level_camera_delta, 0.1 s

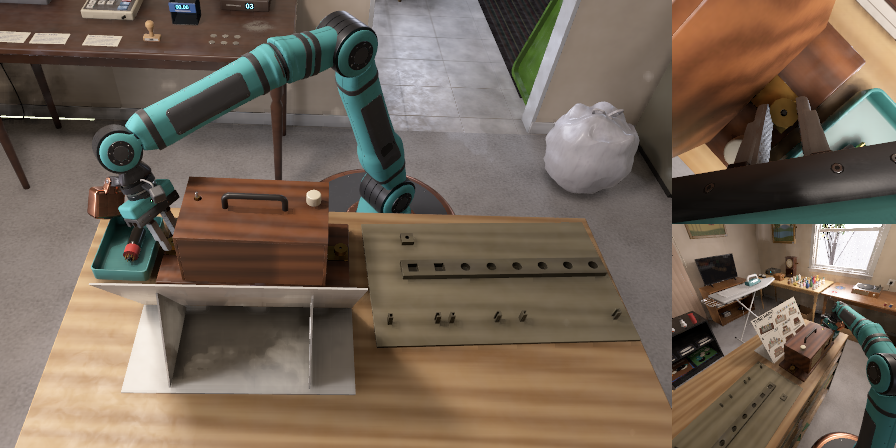R -302 909 806, 38 89 -24, -52 -1 -85, 25. Camera 954, 4 72 69, 100 -5 0

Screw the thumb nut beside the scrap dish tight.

R501499500500526499514
